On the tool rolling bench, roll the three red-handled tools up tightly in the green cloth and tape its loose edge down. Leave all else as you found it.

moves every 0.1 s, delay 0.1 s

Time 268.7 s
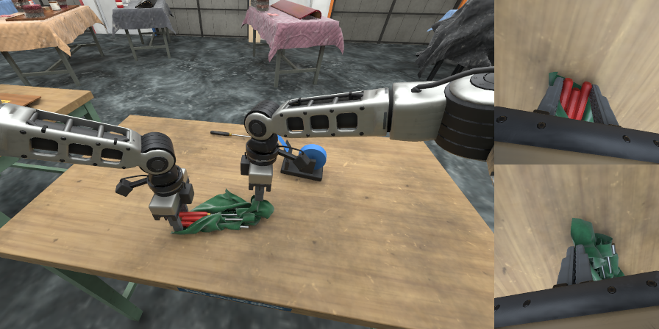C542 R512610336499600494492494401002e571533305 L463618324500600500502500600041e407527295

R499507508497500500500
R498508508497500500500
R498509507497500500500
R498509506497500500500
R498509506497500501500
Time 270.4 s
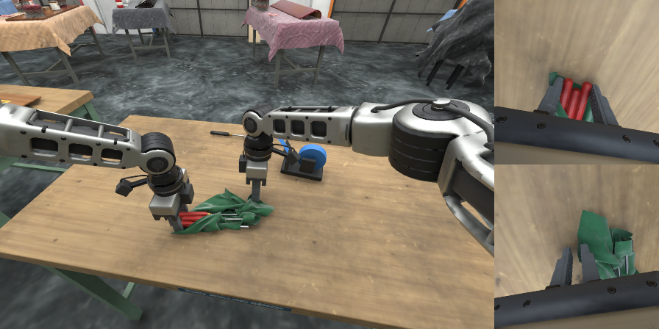C542 R510616342498598482492482402014e563540305 L463618324500600500502500600041e407527295

R502484502
R502483501500500500503
R502485498e505487500
R502488496500500500503
R503490492
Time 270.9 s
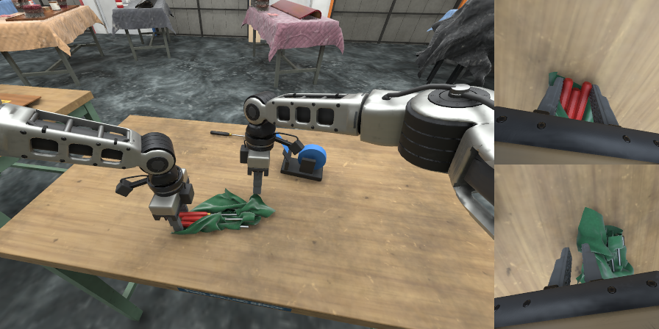C542 R511608342498598483492483402020e565535306 L463619324500600500502500600041e407528295

R503491488500500500504
R504492484
R505495483
R504497490
hold
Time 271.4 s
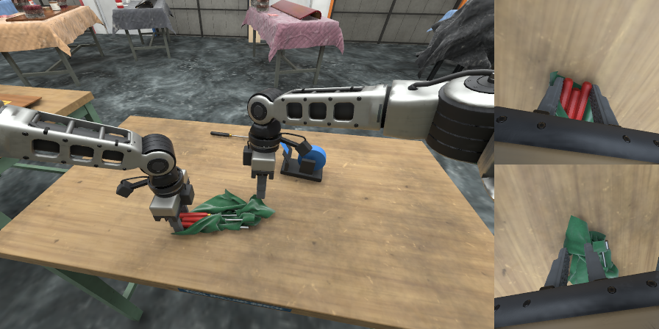C542 R513604334498599483492483402024e573532305 L463619324500600500502500600041e407528295

R500500499
hold
hold
hold
hold
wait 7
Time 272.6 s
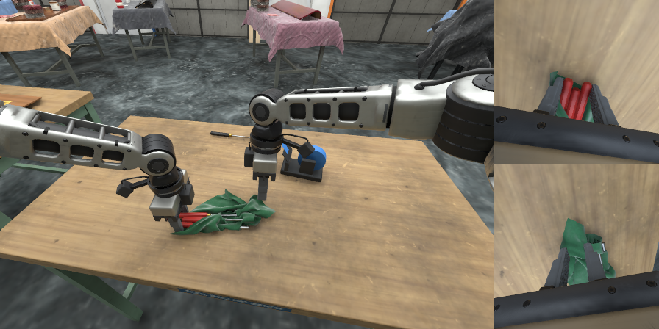C542 R514604334498598483492483402024e573532305 L463619324500600500502500600041e407528295

hold
hold
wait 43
R497501494503500500500
R494503487505500499500
R494504485506500499500
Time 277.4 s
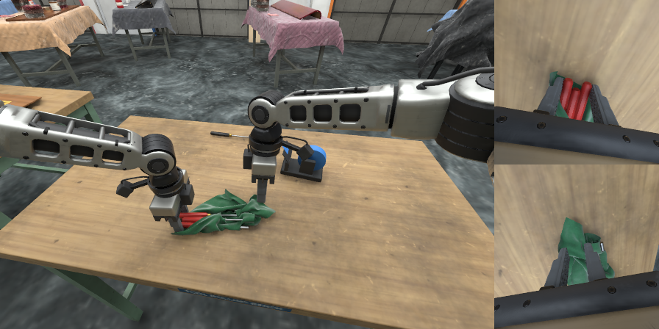C542 R512605331499599487492486401024e574531305 L463619324500600500502500600041e407528295

R494504488506500500505
R494505490506500500500e499493500
R495506490506500499500e498494500
R496507491504500499497e499499500
R497508492502500500500e499501500
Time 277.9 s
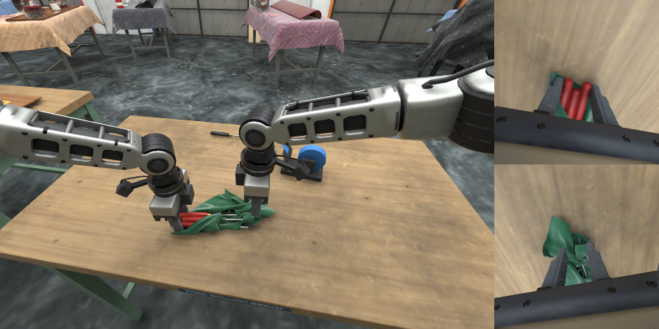C542 R509608325500600497492497400026e574529305 L463618324500600500502500600041e407528295

R498509494502500500500 L500500500
R498509496502500500500
R499509498501500500500
R500509499
R500507500
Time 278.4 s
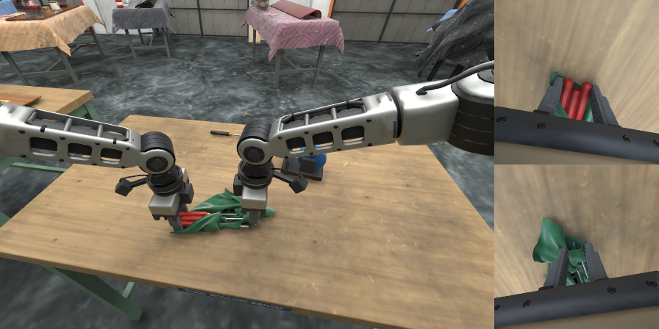C542 R509612323500600500492500400026e573530305 L463618324500600500502500600041e407527295

R500507500
R500505500
R500503500
hold
R500501500
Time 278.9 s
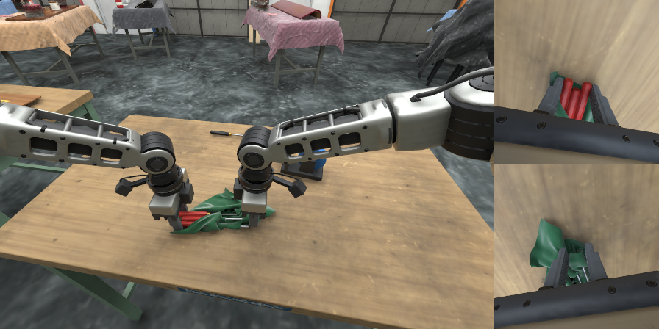C542 R509614323500600500492500400026e573531305 L463618324500600500502500600041e407527295

R500500500500500500494
hold
hold
hold
R500500500500500500495
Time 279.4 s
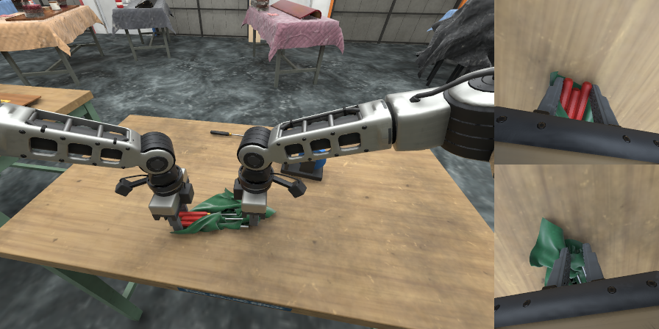C542 R509614323500600500492500400020e573531305 L463618324500600500502500600041e407527295

hold
hold
hold
R500500500500500500495
hold
R500500500500500500497
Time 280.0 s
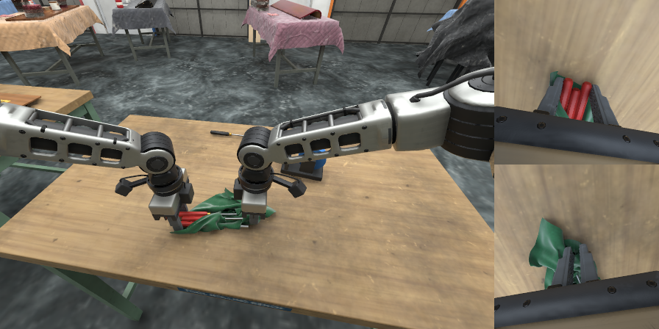C542 R509614323500600500492500400009e573531305 L463618324500600500502500600041e407527295

hold
R500500500500500500497
hold
hold
hold
R500500500501500500497
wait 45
R500499500
R500497500
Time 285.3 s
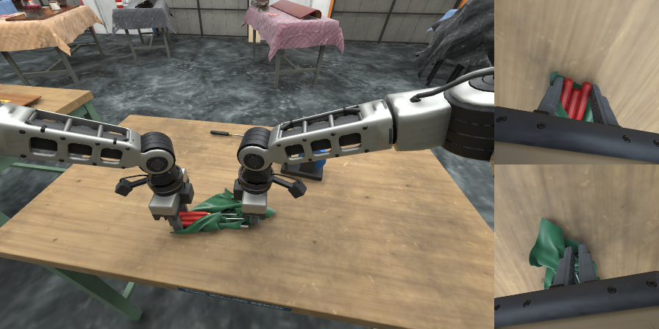C542 R509614323500600500493500400008e573531305 L463618324500600500502500600041e407527295

R500496500
R500495499
R500495499
R501496499
R501496499
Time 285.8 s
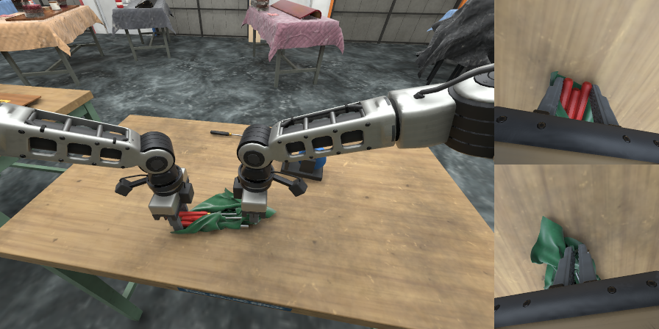C542 R509612323500600501493501400008e573530305 L463617324500600500502500600041e407527295

R502495498
R502494496
R502494495
R502495494
R503495494
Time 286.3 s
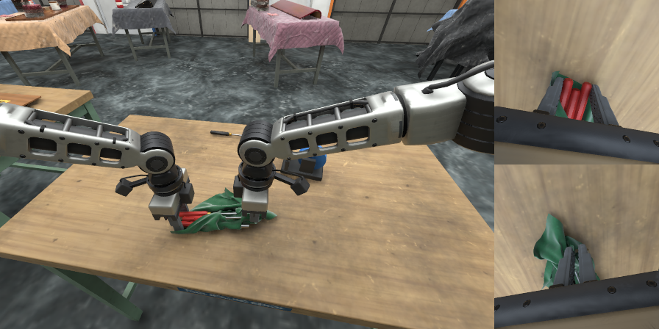C542 R509609321499600501492501400008e575528304 L464617324501600500503500600042e407527295

R503497495
hold
R502500499499500499500
hold
L497500501500499501500
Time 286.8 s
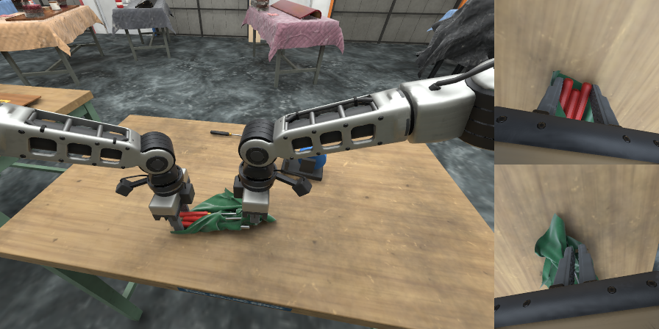C542 R509608320499600501492501400008e575528304 L464617324501600500503500600042e407527295

hold
hold
hold
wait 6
R501501501
R500502503
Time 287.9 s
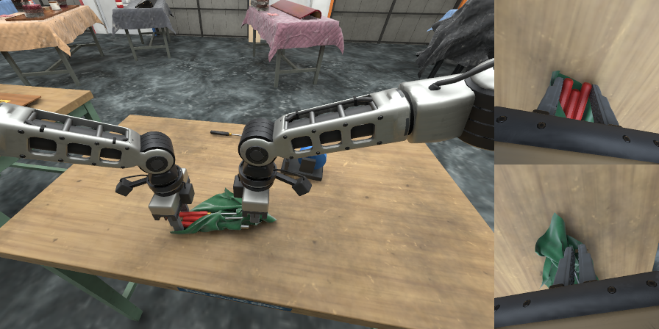C542 R509608320499600501492501400008e575528304 L464617324501600500503500600042e407527295

R500502503 L498501501
R500501502500500499504
hold
R499500500500500500505
hold
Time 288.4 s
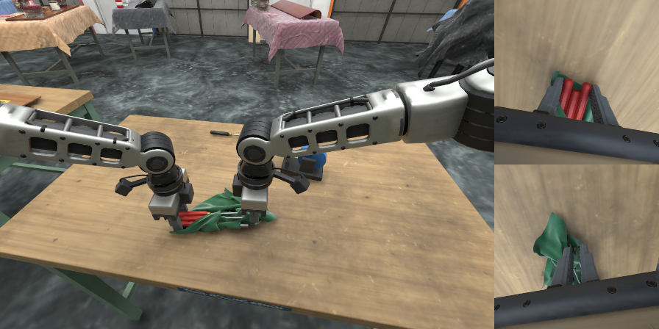C542 R509608321500600501492501400017e574528305 L463618324500600500502500600041e407527295

R500500500499500500509
hold
hold
R502497500499500500500
R505494501497500501500
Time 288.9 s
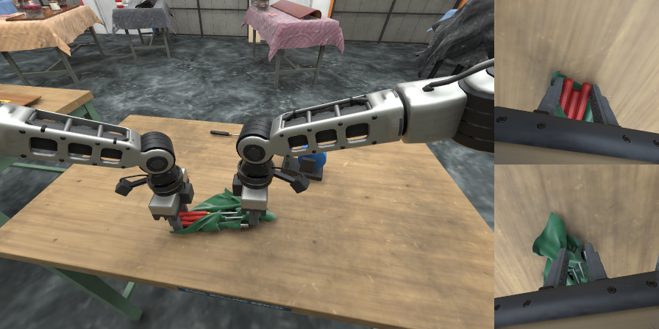C542 R509608321500600499492499400026e575528304 L463618324500600500502500600041e407527295

R508492502495500501500
R510490502495500500500
R512491503496500500500e508494498
R512493503496500500500
R511497503495500501500
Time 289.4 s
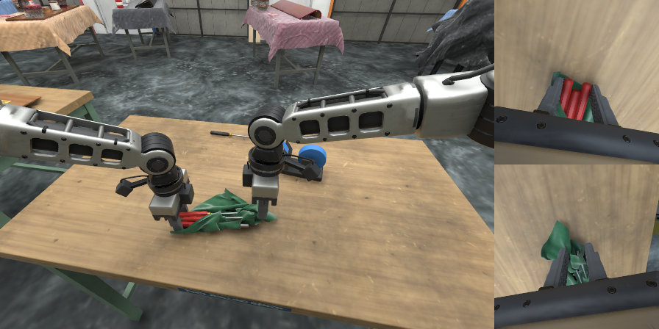C542 R515604323499600491492491401026e579528303 L463619324500600500502500600041e407528295

R510499503494500501500
R509500503494500500500
R508500503494500500500
R509500503494500501500
R509500502494500501500
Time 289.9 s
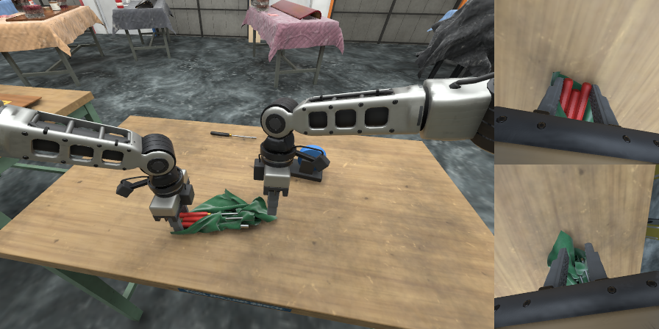C542 R520604324498598479493479402026e582530303 L463619324500600500502500600041e407528295

R505500501
hold
R500500500
hold
hold
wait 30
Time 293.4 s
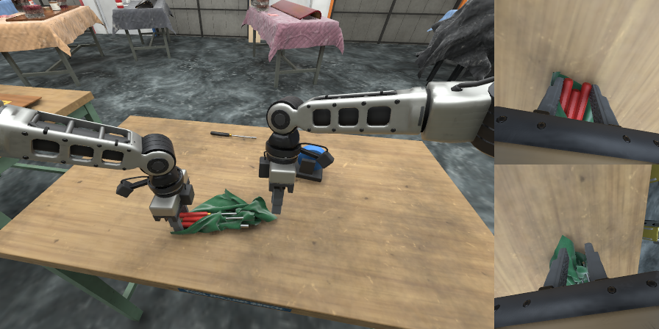C542 R521604325498597476493476403026e582531303 L463619324500600500502500600041e407528295

hold
hold
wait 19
R498500504501500500500 L500500500500500500515
R497500508502500499505 L500500500500500500509
R497500509502500499500 L501501500
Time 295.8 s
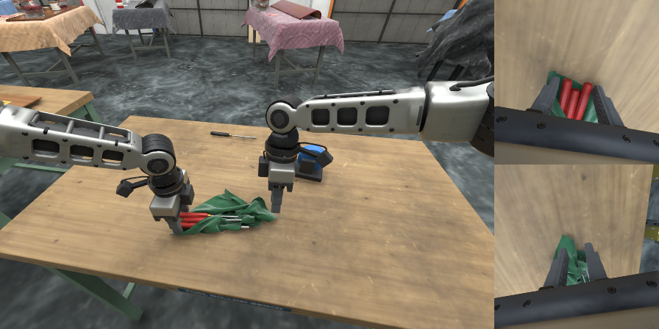C542 R520604326498597478493478403031e581531303 L463619324500600500502500600050e407528295

R497500508503500500500
R497500508503500500497 L503501500
R496500508503500500500 L505500499
R496500507503500500500 L507500499
R496500506503500500500 L508500499
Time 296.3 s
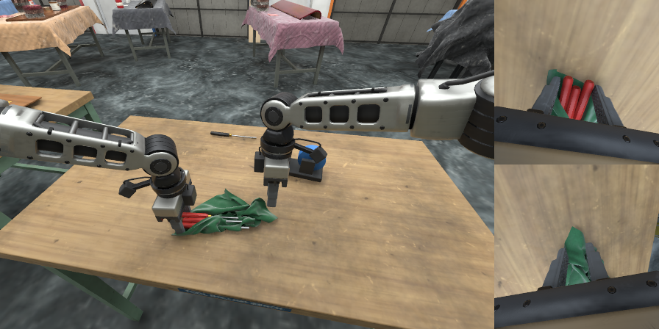C542 R518604330498598483493483402028e579531304 L465619324500600500502500600050e409528296

R497499506503500500500 L507500500
R497499506503500499500 L505499500500500500496
R496500506503500499500 L503499500
R495501506503500500505 L502500500500500500494
R496502505503500500500
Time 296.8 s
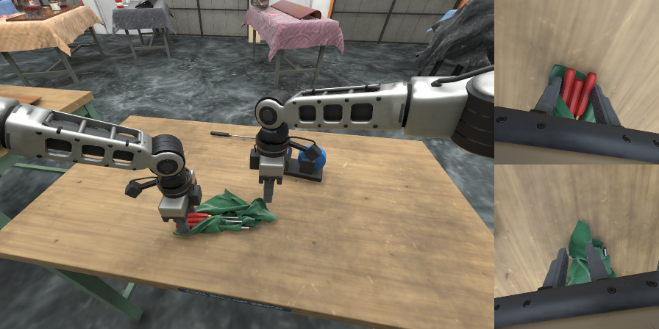C542 R516604334499599488493488401033e576530304 L468619324500600500502500600043e410528298

R496502504504500500497 L500500500500500500497
R496503505504500500500
R495503505504500500500e494496501 L500500500500500499494
R495503505503500499500 L500500500
R496502505503500499500 L500500500500500500493
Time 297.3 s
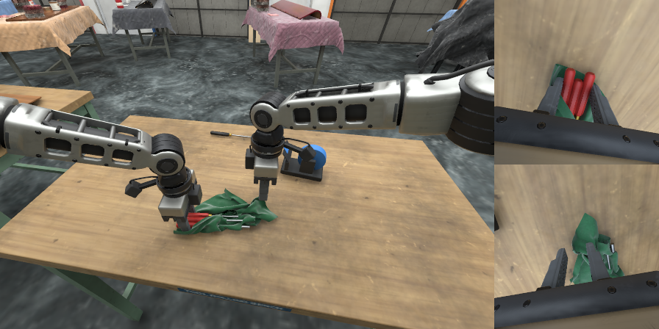C542 R514605336500600495493495400030e574529305 L468618324500600500502500600041e410528297

R497502505504501500500 L500500500
R497503504504500500500
hold
hold
R500500500
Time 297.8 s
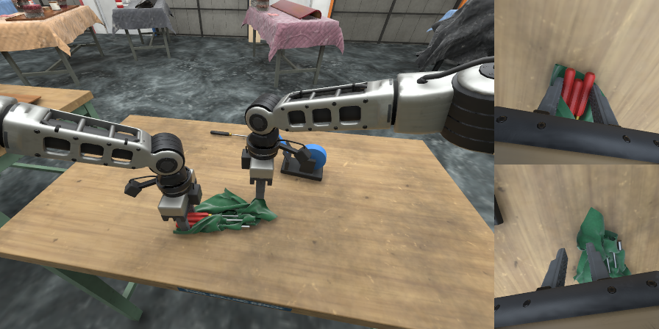C542 R512606338500600500493500400030e573529305 L468618323500600500502500600041e410528297

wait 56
R500507499
R500514499500500500505
R500515499
R500513499
R500512499
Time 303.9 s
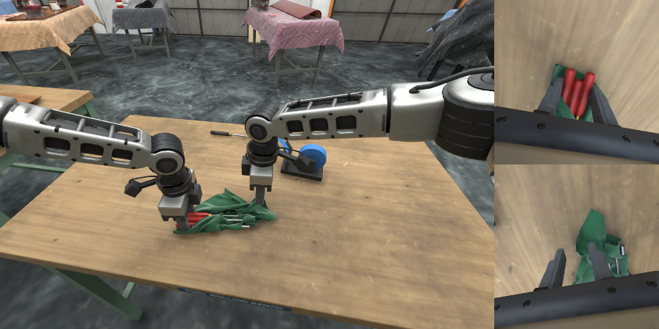C542 R512612338500600500493500400035e572532305 L468618323500600500502500600041e410528297

R501510499
R501507500
R501504500500500500503
R500502500
R500501500500500500496
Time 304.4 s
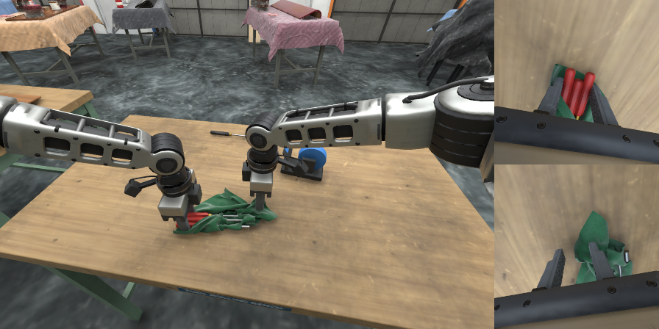C542 R513615337500600500493500400038e572534305 L468618323500600500502500600041e410528297

hold
R500500500500500500494
hold
hold
R500500500500501500494
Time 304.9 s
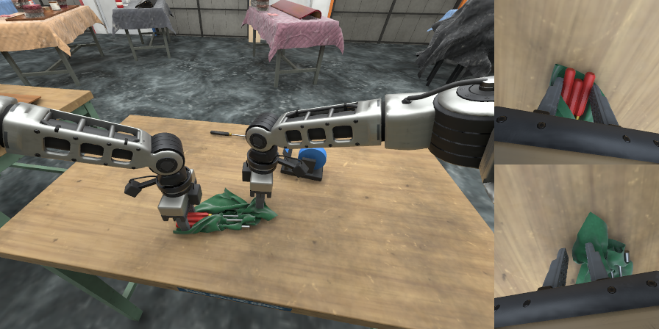C542 R513615337500600500493500400028e572534305 L468618323500600500502500600041e410528297

hold
hold
R500500500500499500494
hold
R500500500500500500497
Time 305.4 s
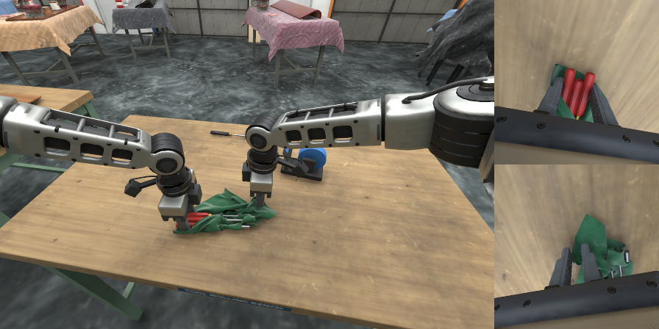C542 R513615338500600500493500400016e572534305 L468618323500600500502500600041e410528297

hold
hold
R500500500500500500496
hold
R500500500500500500497
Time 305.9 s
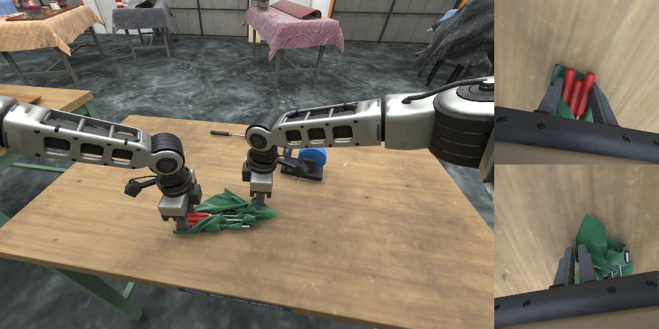C542 R513615338500600500492500400008e572534305 L468618323500600500502500600041e410528297

hold
R500500500500500500506
hold
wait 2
R500500500500500500497
hold
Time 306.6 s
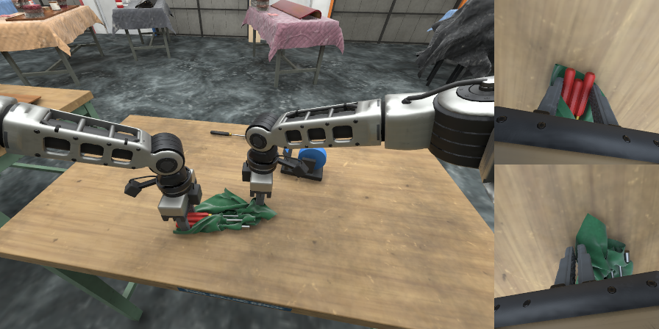C542 R513615338500600500492500400006e572534305 L468618323500600500502500600041e410528297

hold
hold
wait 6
R497497503
R493495506
R492494507
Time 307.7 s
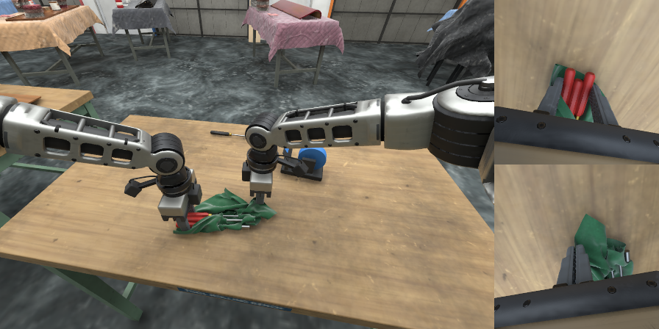C542 R512614338500600500492500400002e570534305 L468618323500600500502500600041e410528297

R493495506
R494496506
R493497506
R494499506
R495499505
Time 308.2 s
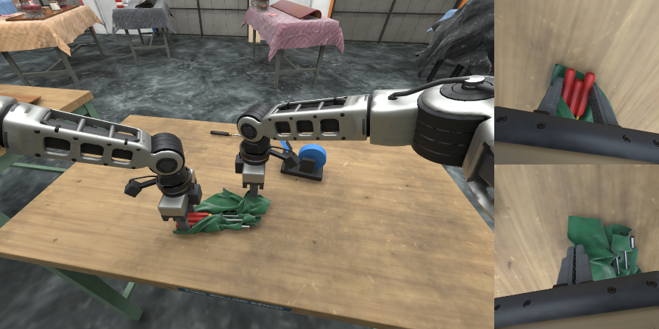C542 R508612342500600500492500400002e566535306 L468618323500600500502500600041e410528297

R496499505
R496499506
R495500506
R496499506
R497499506
